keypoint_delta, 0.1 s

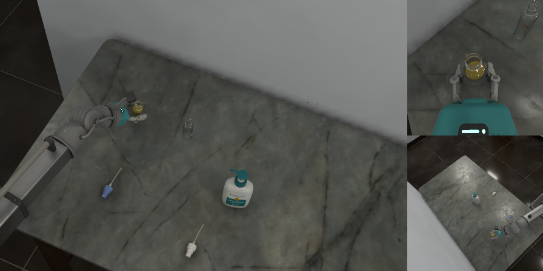R -103 1306 878, 66 53 53, 52 19 -83, 35. Camera 1379, 6 85 52, 100 -7 0

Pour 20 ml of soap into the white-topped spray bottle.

R516501502499501499488504516
